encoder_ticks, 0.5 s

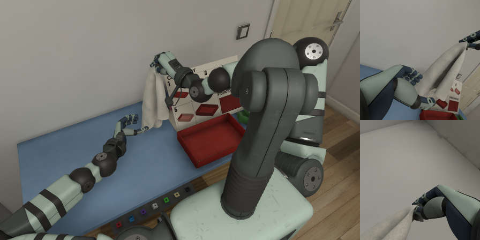R joints 145 29 56 123 32 56 -23, 560 -40 477, 84 23 -50, 48 13 87, 0, tips 13 32 105, 18 42 105, 4 39 106, -10 38 102. L joints 90 66 80 133 -2 25 -10, 485 59 321, 17 -97 -18, -98 -18 0, 53, tips 12 -7 105, 18 -72 105, 3 -72 105, -10 -73 102. Torso joints 833. Base. Camera -87 206 911, 62 -33 -71, -47 -88 0
3702,2374,2688,3445,2414,2688,1791,0,13,32,105,18,42,105,4,39,106,-10,38,102,3074,2799,2957,3561,2029,2330,1934,53,12,-7,105,18,-72,105,3,-72,105,-10,-73,102,833,0,0,2048

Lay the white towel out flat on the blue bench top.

3702,2375,2686,3444,2410,2688,1788,0,19,72,79,14,17,92,4,27,98,-10,39,102,3068,2758,2954,3550,2020,2361,1932,51,13,-8,105,18,-70,105,3,-71,105,-10,-71,102,833,0,0,2048
